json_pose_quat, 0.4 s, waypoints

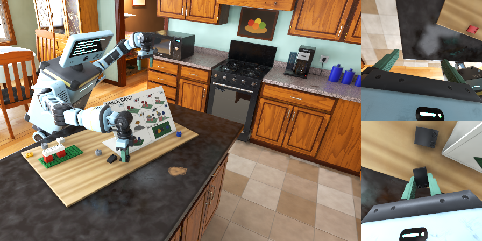R 619 -484 66, 0 0 -100, -5 100 0, 31. L 471 302 292, 0 0 -100, -47 -88 0, 110. Base. Camera 1025 -1449 831, -13 87 -47, 98 18 7
{"right": {"position": [0.619, -0.484, 0.066], "rotation": [0.001, -0.026, 1.000, -0.002], "gripper": 0.031}, "left": {"position": [0.471, 0.302, 0.292], "rotation": [0.002, 0.970, -0.242, -0.002], "gripper": 0.110}, "base": [0.000, 0.000, 0.000]}

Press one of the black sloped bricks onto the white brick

{"right": {"position": [0.558, -0.491, 0.157], "rotation": [0.000, 0.195, 0.981, -0.002], "gripper": 0.000}, "left": {"position": [0.471, 0.302, 0.293]}}
